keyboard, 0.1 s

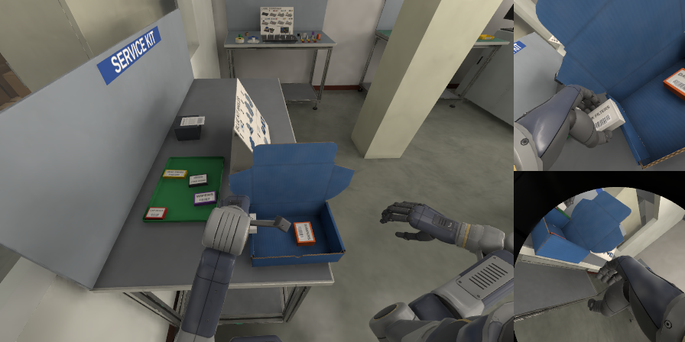R 395 536 306, -29 87 40, -69 -48 53, 44, tips 15 18 125, 21 76 126, 4 77 126, -13 77 122, -27 79 109. L -41 511 309, -1 99 11, 2 11 -99, 45, tips 16 -13 124, 21 -73 125, 4 -73 125, -12 -73 121, -27 -68 109. Base. Camera 1475, 0 71 71, 100 0 0

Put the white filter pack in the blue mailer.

R> x1 L> d19 f3 w1 q1 x15
